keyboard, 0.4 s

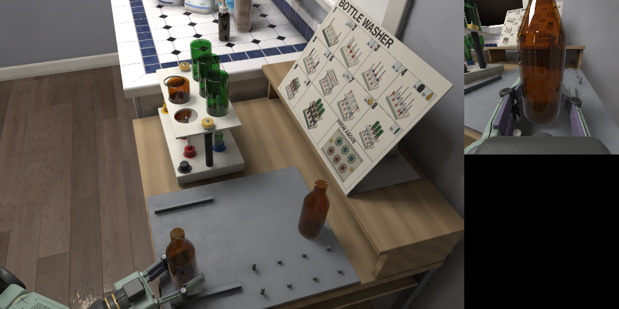R -88 741 406, 83 -1 56, 56 0 -83, 56. Base. Camera 1582, 0 70 71, 100 -1 0

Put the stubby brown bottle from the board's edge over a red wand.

> a4 r79 w37 k13 l7 x10
